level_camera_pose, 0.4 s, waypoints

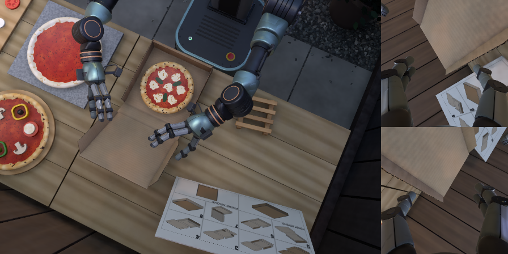R -266 917 183, 9 29 -95, 51 -84 -21, 115, tips 0 -66 145, 12 66 147, -12 66 146. L -66 915 85, -80 29 -52, 48 84 -27, 115, tips 0 67 146, 12 -65 146, -12 -66 146. Base. Camera 1086, 0 99 16, 100 0 0
R434729296509529405551416479115t500500500i500500500m500500500 L483729271420529448548584473115t500500500i500500500m500500500 B500500500

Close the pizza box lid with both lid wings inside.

R431729285512519403558419491115i500499500 L477728263416520449544581460115t500499500i500501501
